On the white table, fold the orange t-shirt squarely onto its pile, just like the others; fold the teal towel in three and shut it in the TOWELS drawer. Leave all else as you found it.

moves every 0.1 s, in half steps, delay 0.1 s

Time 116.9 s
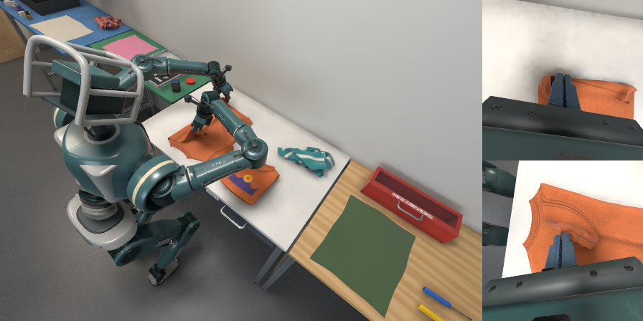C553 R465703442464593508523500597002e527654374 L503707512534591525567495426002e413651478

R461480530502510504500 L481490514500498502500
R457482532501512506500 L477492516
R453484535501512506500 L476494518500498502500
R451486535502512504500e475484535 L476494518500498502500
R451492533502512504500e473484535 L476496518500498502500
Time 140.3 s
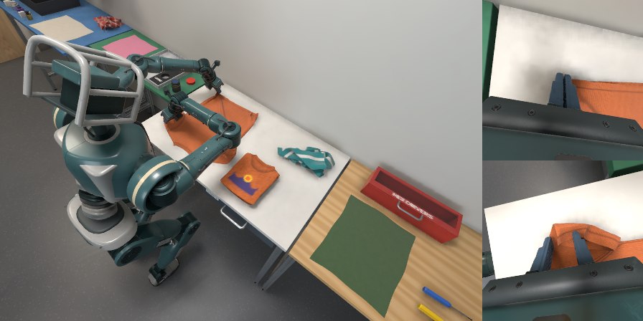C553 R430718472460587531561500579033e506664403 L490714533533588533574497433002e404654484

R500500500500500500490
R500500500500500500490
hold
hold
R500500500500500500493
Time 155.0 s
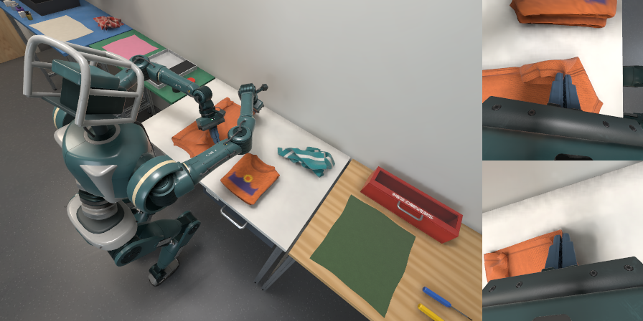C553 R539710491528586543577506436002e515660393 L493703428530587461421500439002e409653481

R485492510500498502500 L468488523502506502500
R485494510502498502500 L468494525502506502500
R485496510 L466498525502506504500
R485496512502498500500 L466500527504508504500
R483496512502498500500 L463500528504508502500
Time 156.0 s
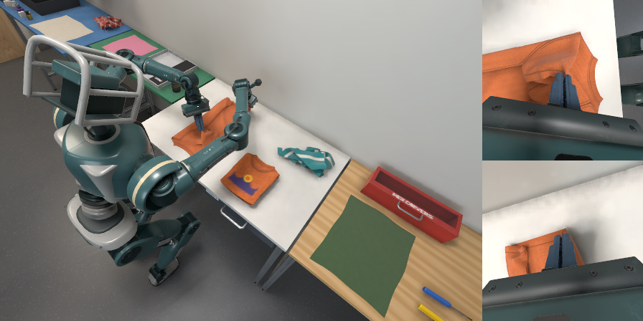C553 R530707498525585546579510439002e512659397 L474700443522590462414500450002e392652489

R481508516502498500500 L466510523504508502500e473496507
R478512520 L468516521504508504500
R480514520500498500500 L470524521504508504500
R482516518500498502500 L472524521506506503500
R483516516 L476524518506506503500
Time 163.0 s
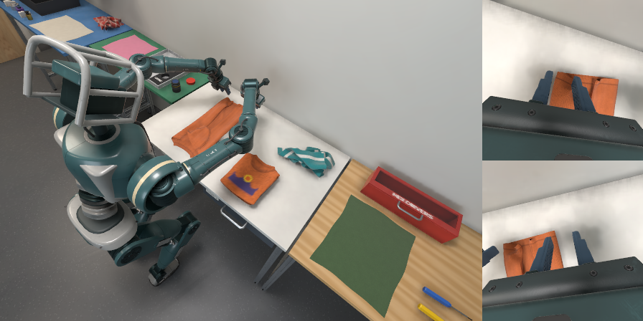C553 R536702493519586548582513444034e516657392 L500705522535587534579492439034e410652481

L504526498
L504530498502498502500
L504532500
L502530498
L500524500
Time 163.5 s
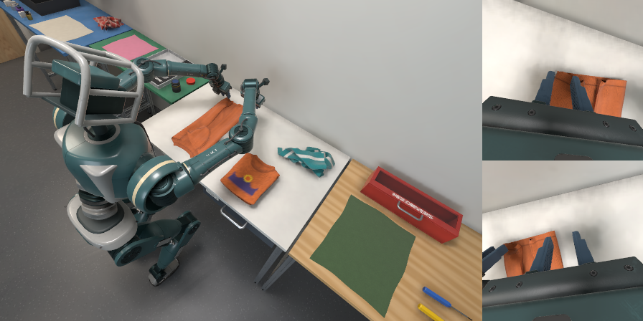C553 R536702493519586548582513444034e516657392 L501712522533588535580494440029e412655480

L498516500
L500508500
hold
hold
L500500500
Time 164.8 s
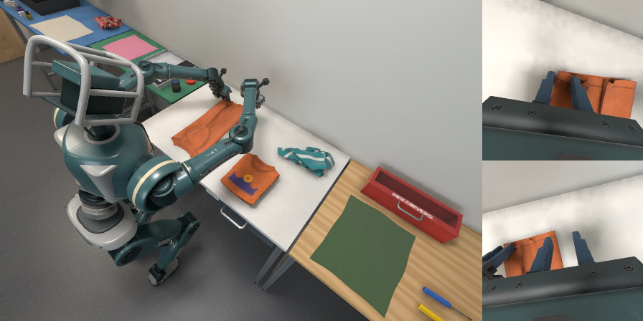C553 R536702493519586548582513444034e516657392 L501717522533587535580494440029e412657480

L500506500
L500506500
L500506500
L500506500
hold
hold
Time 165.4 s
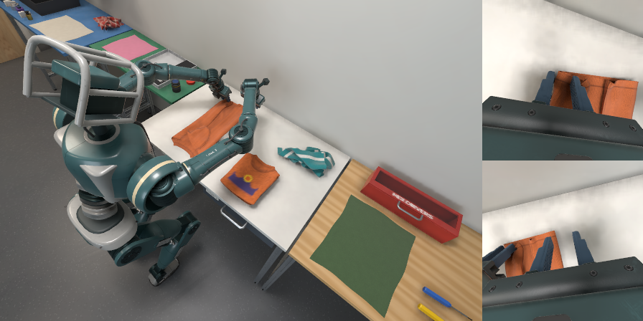C553 R536702493519586548582513444034e516657392 L501718522534587535580494440029e412658480

hold
L500506500498500500491
hold
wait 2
L498506502500500500490
hold
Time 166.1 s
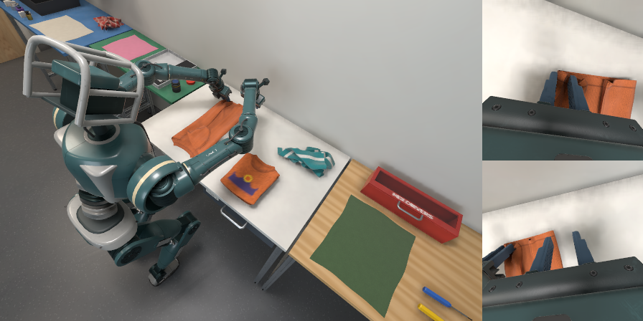C553 R536702493519586548582513444034e516657392 L501718522534587535580493440020e412658480

hold
L498506500
L498506500500500502495
L498506500500500502495
hold
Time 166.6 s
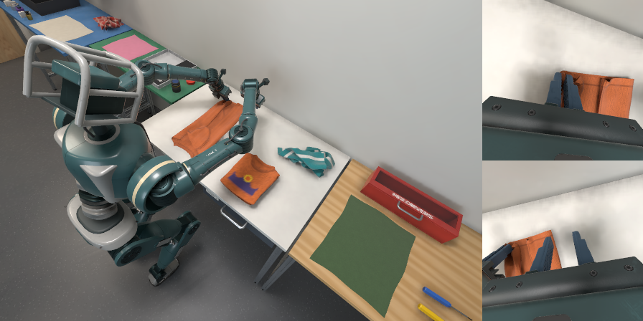C553 R536702493519586548582513444034e516657392 L501718522534587535580493440005e412658480

hold
L500504502
L500504502500498502490
L500506500
L498506500500500500500
hold
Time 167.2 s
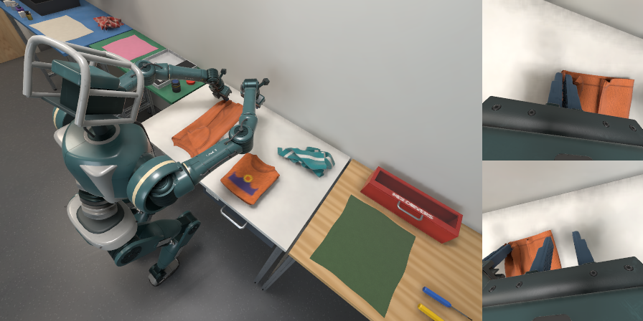C553 R536702493519586548582513444034e516657392 L501718522534587535580493440004e412658480

L500504500
hold
hold
R495504507498498498494 L500504500498500498500
R489508515498496498500 L500504500498502496500
R482512522500496498500 L498504500495504492500
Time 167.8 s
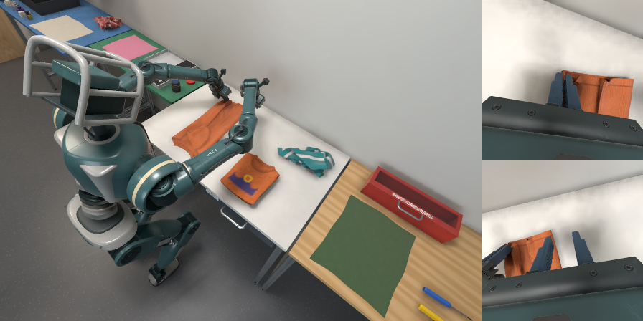C553 R536702493519586548582512445029e516657392 L501718522534587535580492440004e412658480

R480516524500498496500 L500502500493504487500
R480518526500498496500 L500502500490504485500
R482518524500496496500 L500502500491504487500
R486520517 L500500500491504487500
R487520515500498498500 L500498500489504487500
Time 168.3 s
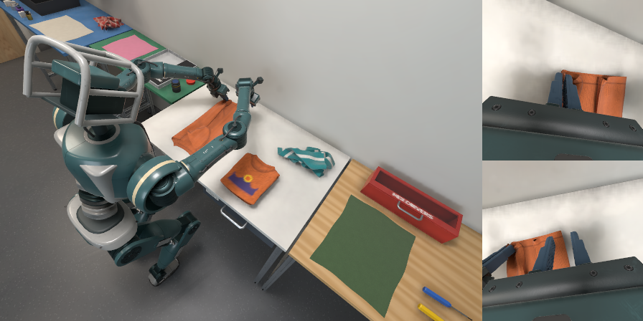C553 R531706499520585548584509447028e510659398 L501718522545585528576480438004e406659484

R493520511500498498500 L500498500487506487500
R495522509500498498500 L500498500487506487500
R499522506500500498500 L500498502487506487500
R496522504500500498500 L500498502485506489500
R498524504500498498500 L500500500485504491500
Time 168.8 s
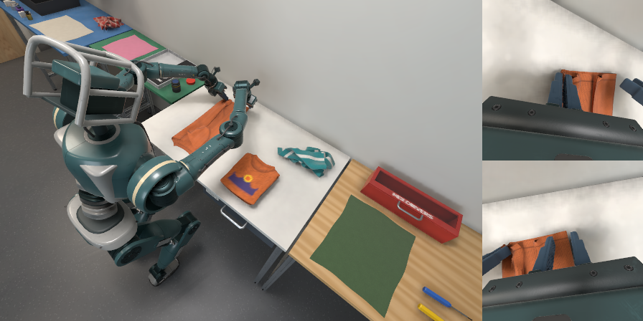C553 R529712502521585548585508448028e507662401 L501717522556581516570464438004e400663487

R498524502500498498500 L500498500485504491500
R498518502 L498498502487504491500
R500514500 L500498500489504495500
R500508500
L502500498498502498500
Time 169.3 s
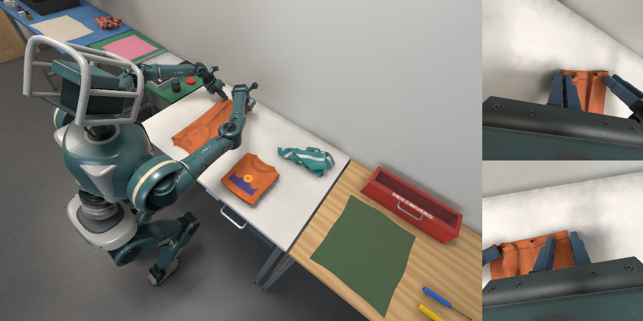C553 R528717503522585548586506449028e507665402 L500717522562578503564451441004e399667487

R500500500 L500498500500500498500
hold
L500500500
hold
R500502500
R500504500
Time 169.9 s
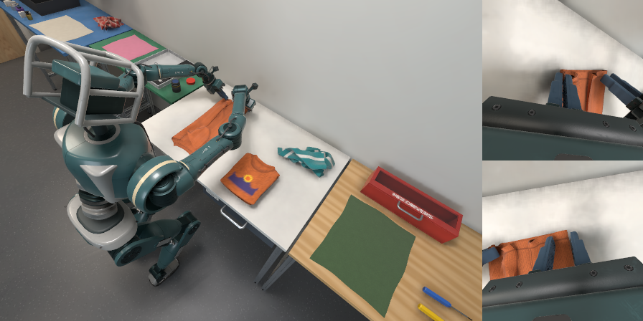C553 R528718503522585548586506449028e507665402 L501717522563578502564451441004e399668487

R500506500
R500506500
R500506500
R500504500
R500504500
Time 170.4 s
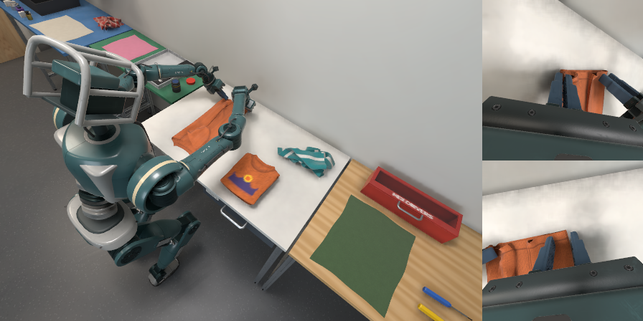C553 R529719503522585548586507449028e506666402 L501717522563578502564451441004e399668487

R500506500
R500508500
hold
hold
R500506500498500500495
R498506502
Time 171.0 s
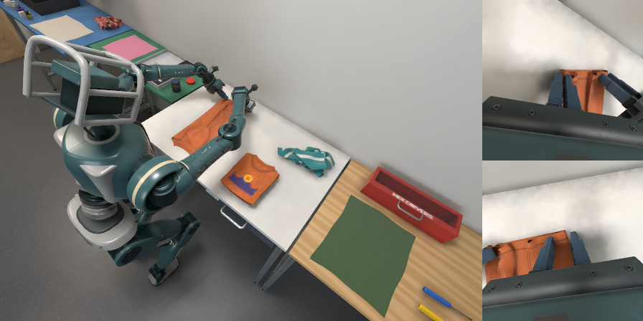C553 R529719503522585548586507449028e507666402 L501716522563578503564451441004e399668487

R498506504498500500495
R496506504
R496506502500500500492
R496506504
R498506504498500498497
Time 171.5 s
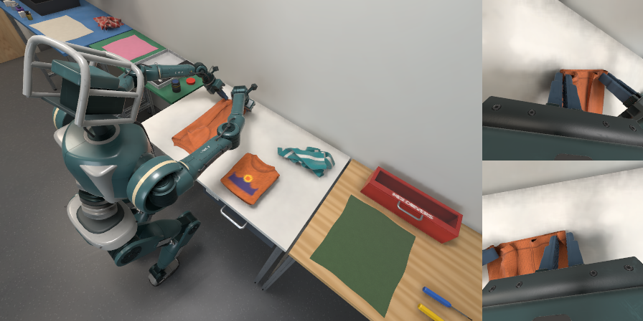C553 R527719504522585548586507449011e505666403 L501716522563578503564451441004e399668487

hold
R496506502500500500495
R496506504
hold
R498506502
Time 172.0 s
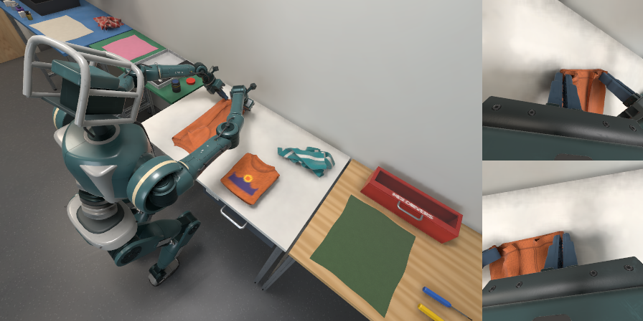C553 R527719505522585548586506449004e504666404 L501716522563578503564451441004e399668487

hold
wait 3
R498500500498496500500 L500498500502504502500
R496494498498490500500 L500494498506510503500
R495488494498484500500 L498488496512514503500
R493482491498480498500 L495484492514518503500
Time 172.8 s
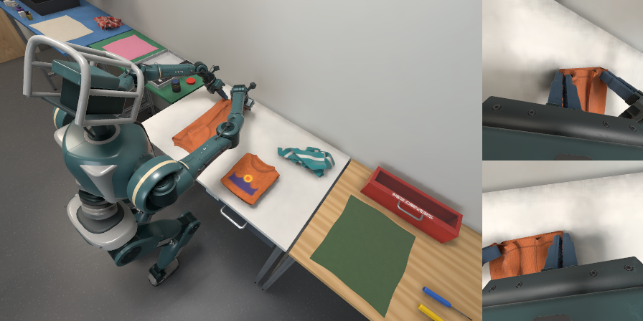C553 R526718505520585549588506454004e504666404 L501716522561579502561454436004e400667487

R493478489498478498500 L495482490515520505500
R493478489498478498500 L495480488515520505500
R491478489498476498500 L493480487512520503500
R491478487498476498500 L491482487512522503500
R488476485498476498500 L491480487512524503500
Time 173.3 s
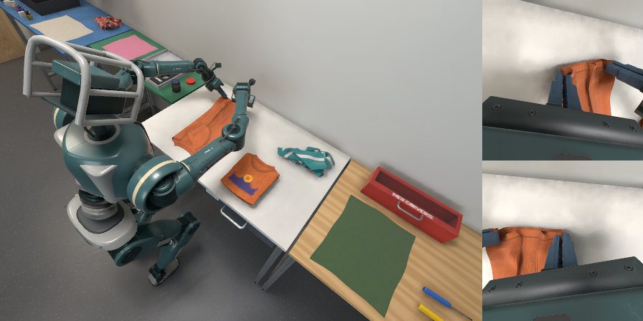C553 R524712501511586550596503473003e509663399 L499710519559581502550465420004e398664488

R488474483498474496500 L490476485512524503500
R486474481498474496500 L488474481512524503500
R486474479498474498500 L486474479513524505500
R484474477500472498500 L484474477513526505500
R482474476500472498500 L484474475510526503500
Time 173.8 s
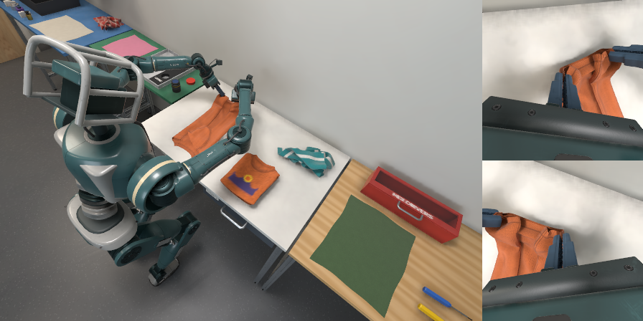C553 R520705496501587550600501497003e514661394 L496703514557582499531478408004e394660489

R481474474500472498500 L482474476510526503500
R481472472500472496500 L481472474510526503500
R481474472500472496500 L481474472510528503500
R481476472500472496500 L481474474510528503500
R481474472499474494500 L481474474510526503500
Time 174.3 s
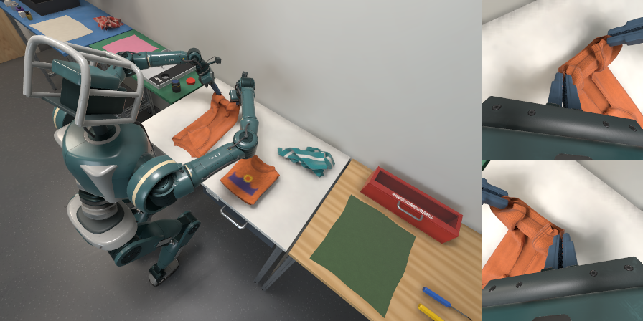C553 R515698489491586549597497524003e520658387 L491696506553584494507488401004e390656491

R479474472497474494500 L481474470510526503500
R479472470497472494500 L479474470508526503500
R477472468499472494500 L477472470508528503500
R479472466499472494500 L477472466508528501500
R477470466500472496500 L477472466508528501500
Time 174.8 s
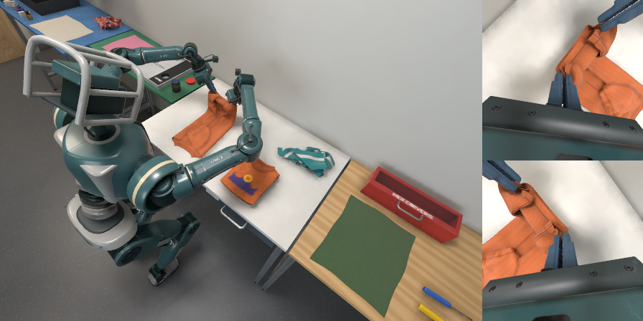C553 R509690480483587545588492548003e523656382 L485689498549586488482497402004e386652491

R476470464500472496500 L477472466508528501500
R476474464499472494500 L476472464508528501500e486480499
R476476464501474494500 L475476466508528501500
R474478464502474496500 L475478466506528501500
R476484464500472496500 L476482464506528501500
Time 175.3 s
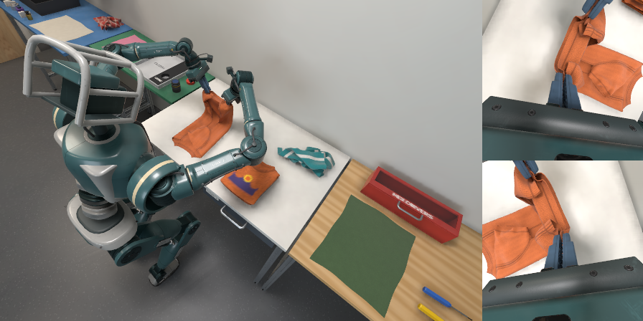C553 R503683471476588541572487568003e525653376 L479681489545588483457505410004e381648491

R476488464499472494500 L476486464506528501500
R476492464501472494500 L475492466506528499500
R477496466502472496500 L477496466506528499500
R477502466502474496500 L477504466506526499500
R477506466502474496500 L477506468506526499500
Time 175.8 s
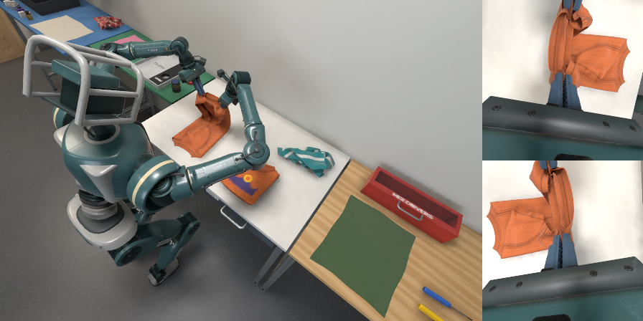C553 R496681461470589535551484584003e527653371 L472679479540589477435510425004e378648492

R477510466501472494500 L477508466504528500500
R477512466501472494500 L477512466504528498500
R477514466504474496500 L477516466504526498500
R477516466504474498500 L477518466504526498500
R479520468502472498500 L479518466504528498500
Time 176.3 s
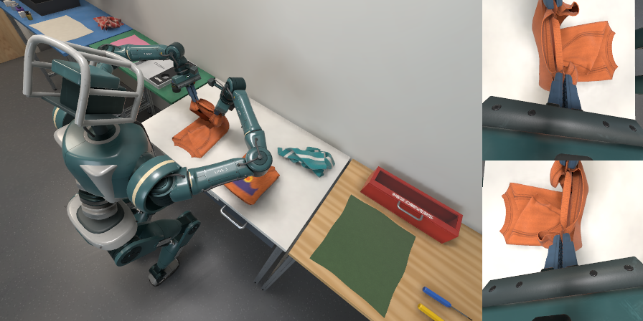C553 R490684451467589530528479594003e529656367 L466682470536589472419515444004e374650493

R479522468502472496500e505506485 L479520468504528498500
R477522468504474496500 L477522468504526498500e490504501
R477520468504474496500 L477520468504526498500e492504501
R479520468504474498500 L479520468504528496500
R481522470504472498500 L479522470504528496500
